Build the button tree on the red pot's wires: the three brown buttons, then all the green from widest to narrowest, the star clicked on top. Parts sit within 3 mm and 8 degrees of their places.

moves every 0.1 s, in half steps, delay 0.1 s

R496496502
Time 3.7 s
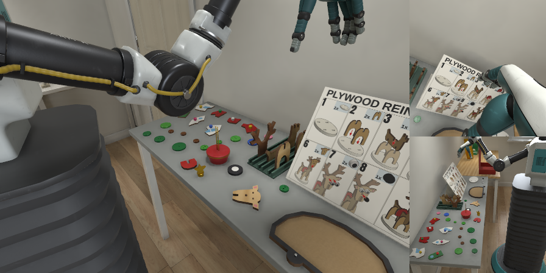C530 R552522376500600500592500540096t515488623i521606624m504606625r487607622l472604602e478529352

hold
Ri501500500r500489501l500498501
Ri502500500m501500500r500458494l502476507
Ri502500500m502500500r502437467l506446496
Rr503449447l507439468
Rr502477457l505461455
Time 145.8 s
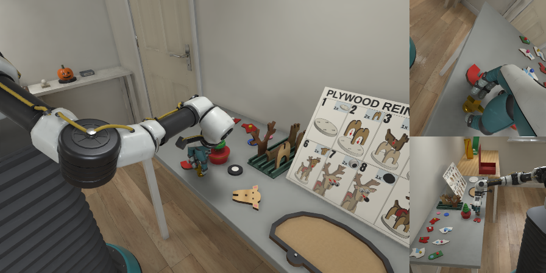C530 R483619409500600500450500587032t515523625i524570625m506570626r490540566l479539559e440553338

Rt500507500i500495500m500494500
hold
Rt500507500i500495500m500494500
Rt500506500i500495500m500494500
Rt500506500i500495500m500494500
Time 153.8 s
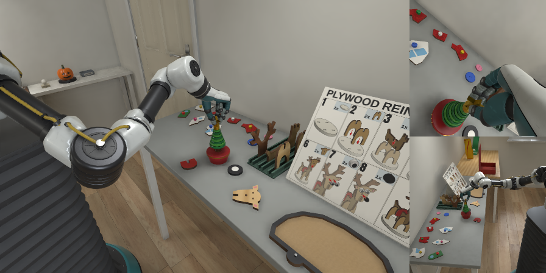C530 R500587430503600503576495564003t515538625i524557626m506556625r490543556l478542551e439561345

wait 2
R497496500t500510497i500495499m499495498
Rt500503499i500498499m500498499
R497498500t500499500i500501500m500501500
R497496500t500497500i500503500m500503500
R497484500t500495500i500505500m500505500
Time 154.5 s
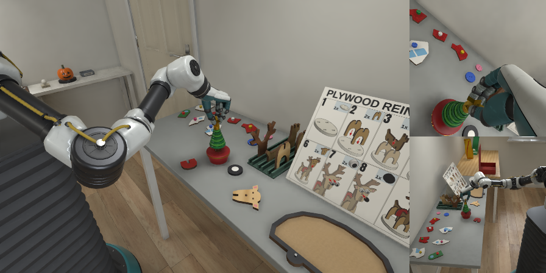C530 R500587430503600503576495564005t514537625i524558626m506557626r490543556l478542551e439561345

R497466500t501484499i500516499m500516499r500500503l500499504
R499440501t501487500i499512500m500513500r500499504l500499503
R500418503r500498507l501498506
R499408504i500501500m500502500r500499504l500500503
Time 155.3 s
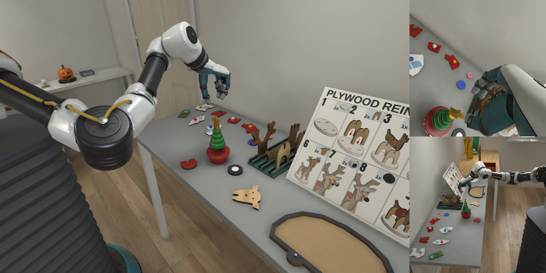C530 R500566430503600503576495564035t515522625i524571625m506572625r490542563l478540557e446550346

R497480500r500499501l501500501
Rr500499501
hold
Rr500500501l500499501
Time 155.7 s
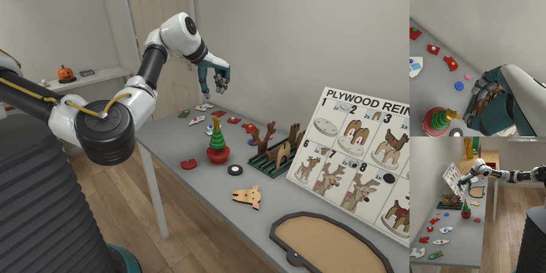C530 R500562430503600503576495564035t515522625i524571625m506572625r490541565l479540559e447548346

R497496500r500500501
hold
hold
hold
hold
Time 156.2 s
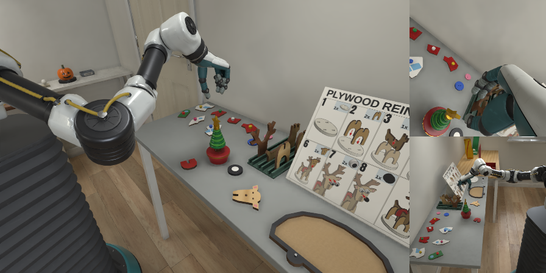C530 R499562430503600503576495564035t515522625i524571625m506572625r490540566l479539560e447548346

hold
hold
hold
hold
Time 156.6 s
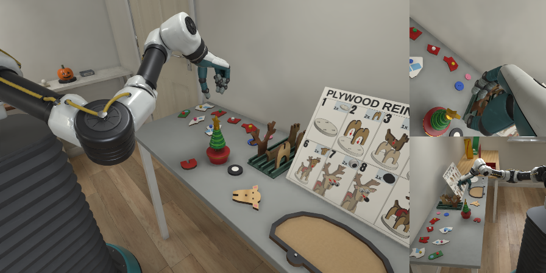C530 R499562430503600503576495564035t515522625i524571625m506572625r490540566l479539560e447548346

hold
hold
hold
hold
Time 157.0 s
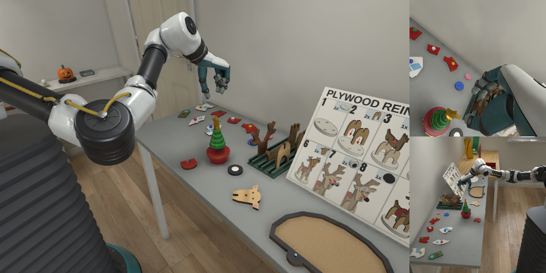C530 R500562430503600503576495564035t515522625i524571625m506572625r490540566l479539560e447548346

done
